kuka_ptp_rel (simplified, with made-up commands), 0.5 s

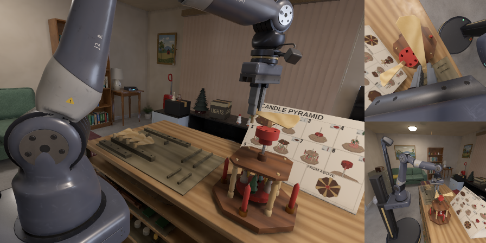R joints 31 27 71 -1 83 77, 456 -244 1184, -1 -1 -100, -95 31 1, 11. Torso joints 589. Base. Camera -52 -377 1287, 77 57 -30, 61 -79 7

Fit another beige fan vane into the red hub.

PTP_REL {A1 3.39, A2 8.21, A3 -12.26, A4 -0.20, A5 4.65, A6 3.55}
GRIP(9.4)
